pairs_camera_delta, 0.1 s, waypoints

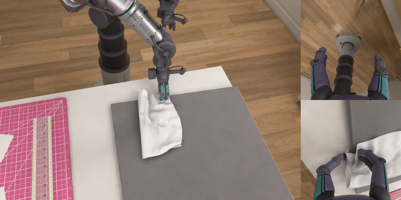R 37 -20 803, 1 74 67, 19 66 -73, 27, tips 0 -19 96, 8 19 97, -8 20 96. L 56 -234 914, -3 58 82, -52 69 -51, 83, tips 0 50 96, 8 -49 97, -8 -49 97. Camera 1510, 3 -58 -82

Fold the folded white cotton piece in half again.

R: position x=-8 y=+3 z=+0 rotation rx=-1.0 ry=+0.0 rz=+0.0 grip=-1 thumb thumb_x=+0 thumb_y=+0 thumb_z=+0 middle middle_x=+0 middle_y=+0 middle_z=+0 | L: position x=+0 y=+0 z=+0
